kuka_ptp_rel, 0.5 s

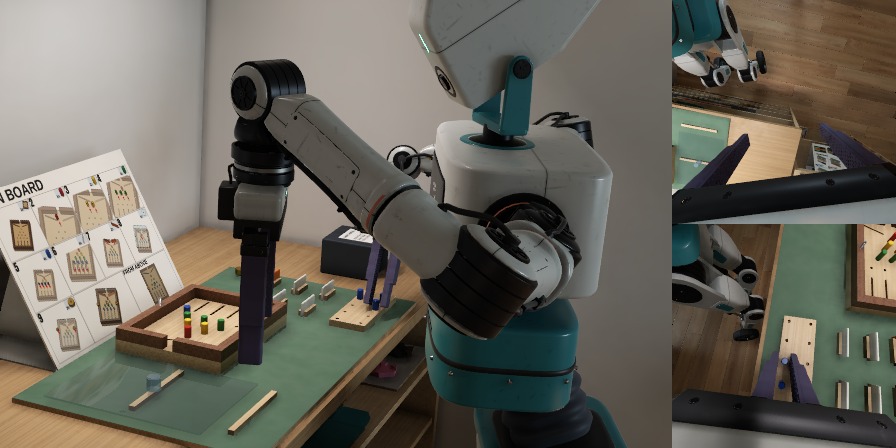R joints 89 128 -104 122 -75 72 -82, 196 -454 41, 13 36 -92, 94 -35 0, 20. L joints 122 72 -90 110 -69 115 -137, 359 361 289, 0 0 -100, 0 100 0, 128. Torso joints 329. Base. Camera 280 1494 733, 0 -96 -27, -100 -2 7

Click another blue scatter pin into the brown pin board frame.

R: PTP_REL {A1 0.28, A2 0.37, A3 1.36, A4 0.39, A5 0.46, A6 1.39, A7 0.49}
R: GRIP(0.4)
L: PTP_REL {A1 -0.03, A2 0.08, A3 -0.02, A4 0.07, A5 -0.03, A6 -0.05, A7 -0.03}
